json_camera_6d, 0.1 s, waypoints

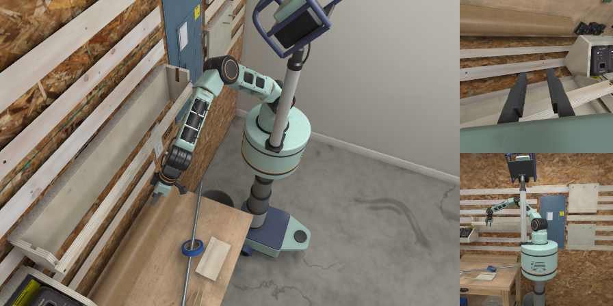R -288 179 1191, -50 70 51, 4 61 -79, 29. Camera 1642, 5 -61 -79
{"arm": {"position": [-0.288, 0.179, 1.191], "rotation": [0.864, 0.377, 0.333, 0.041, 0.608, -0.793], "gripper": 0.029}}

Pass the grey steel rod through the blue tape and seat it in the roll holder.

{"arm": {"position": [-0.266, 0.233, 1.248], "rotation": [0.837, 0.169, 0.520, 0.278, 0.686, -0.672], "gripper": 0.026}}
